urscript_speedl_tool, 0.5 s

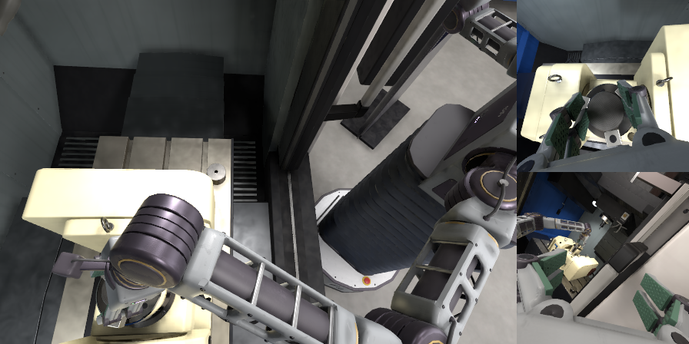R 488 239 607, -86 7 -51, -50 -38 78, 112. L -181 507 18, -47 86 -18, -35 0 94, 58. Camera 865, 9 90 42, 100 -10 0

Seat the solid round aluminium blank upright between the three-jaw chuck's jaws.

speedl(in_tool([0.000, 0.000, 0.000, 0.00, 0.00, 0.00]), a=5) # right
rq_move(0) # right
speedl(in_tool([-0.005, 0.001, 0.006, 0.00, 0.00, 0.00]), a=5) # left
rq_move(145) # left
